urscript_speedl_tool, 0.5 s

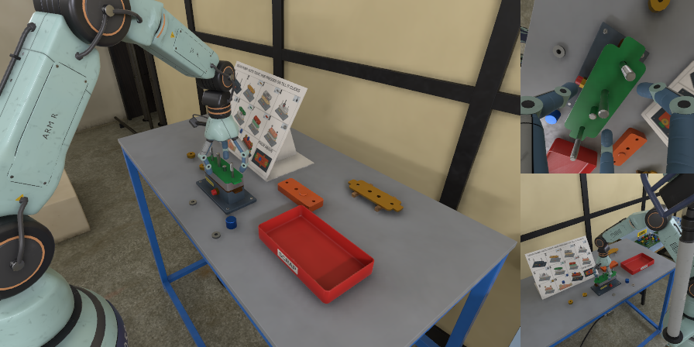R -117 475 808, 0 100 0, 82 0 57, 88, tips 0 -52 147, 45 26 146, -45 25 146. Base. Camera 568, -2 53 85, 100 4 0

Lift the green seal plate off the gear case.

speedl(in_tool([-0.001, -0.001, 0.013, 0.00, 0.00, 0.00]), a=5)
rq_move(122)
set_thumb([0.000, 0.018, 0.000])
set_index([-0.016, -0.009, 0.000])
set_middle([0.016, -0.010, 0.000])
set_base([0.000, 0.000, 0.000])
